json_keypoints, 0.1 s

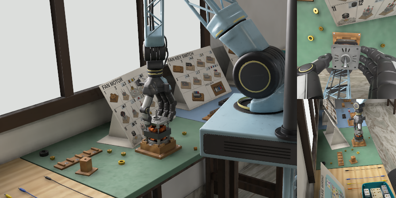R 528 -270 941, 1 0 -100, -28 -96 -1, 79, tips 0 -55 176, 30 47 178, 0 47 178, -30 47 178. Base. Camera -184 1257 1524, 42 -86 -29, -90 -42 -6
{"arm": {"points": [526.9, -270.0, 1061.4, 542.0, -222.4, 941.7, 514.2, -317.0, 941.2], "thumb": [0.0, -54.5, 175.8], "index": [30.3, 47.2, 178.0], "middle": [0.0, 47.4, 177.7], "ring": [-30.3, 47.5, 178.1]}, "base": [0.0, 0.0, 0.000]}

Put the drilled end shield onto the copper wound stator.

{"arm": {"points": [527.0, -270.2, 1060.1, 540.1, -229.7, 940.3, 516.5, -310.2, 939.9], "thumb": [0.0, -38.5, 174.2], "index": [30.3, 38.6, 177.2], "middle": [0.0, 38.5, 176.8], "ring": [-30.3, 37.7, 177.1]}, "base": [0.2, 0.0, 0.000]}
